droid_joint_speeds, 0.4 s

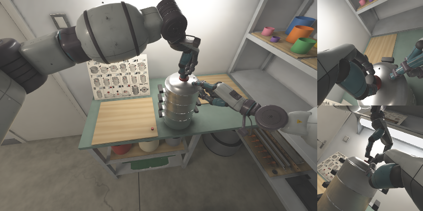R joints 71 90 -79 133 -61 -21 134, 588 -279 271, 63 37 -69, 60 34 73, 0, tips 44 96 117, 40 136 149, 7 50 81. L joints 109 17 -81 99 69 -68 35, 677 -204 356, 0 1 -100, -66 75 1, 26, tips 22 -35 153, 34 -81 154, 9 -82 155. Torso joints 496. Base. Head -8 47. Camera 183 -10 683, 68 -10 -73, -14 -99 0

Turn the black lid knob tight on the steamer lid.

[0.00, 0.00, 0.00, 0.00, 0.00, 0.00, 0.00, 1.00, 0.000, 0.000, 0.000, 0.000, 0.000, 0.000, 0.000, 0.000, 0.000, -0.16, -0.09, 0.23, -0.45, 0.98, -0.05, -2.01, 0.91, 0.000, 0.000, 0.000, 0.000, 0.000, 0.000, 0.000, 0.000, 0.000, 0.000, 0.000, 0.000, 0.000, 0.00, 0.00]
